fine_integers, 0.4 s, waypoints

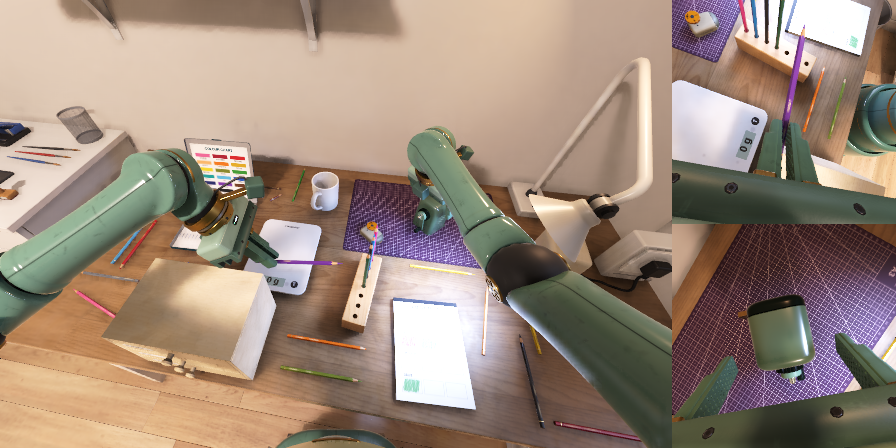R 649 -253 113, 22 -31 -93, -82 -58 0, 104. L 410 120 208, -2 -50 -87, -100 3 0, 6. Base. Head 0 50. Camera 141 0 625, 64 0 -77, 0 -100 0
64864,-25306,11339,25910,-13456,5083,10425,40978,12037,20830,18907,-19528,5052,641,0,0,0,13,8731

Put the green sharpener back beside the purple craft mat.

64190,-24256,14279,25887,-13458,5039,10426,40966,12039,20848,18918,-19531,5063,0,22,9,0,15,8730
